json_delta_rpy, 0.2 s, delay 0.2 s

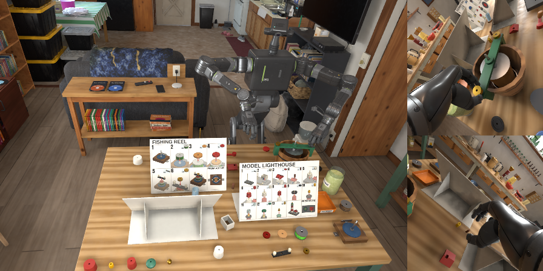R 521 -255 282, 14 1 -99, 98 10 14, 41, tips 15 19 124, 24 75 125, 6 75 125, -10 40 66, -21 40 59. L 532 140 209, 1 0 -100, -61 79 -1, 19, tips 16 -28 124, 24 -63 125, 7 -62 125, -10 -43 56, -22 -42 51. Base. Camera 1709 -743 1161, -80 15 -58, 14 99 6

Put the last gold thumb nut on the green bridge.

{"left": {"position": {"x": 0.5, "y": 1.1, "z": -1.0}, "rotation": {"roll": -0.1, "pitch": 0.0, "yaw": -19.0}, "grip": 0.04, "index": {"index_x": 0.3, "index_y": -0.9, "index_z": -0.1}}}
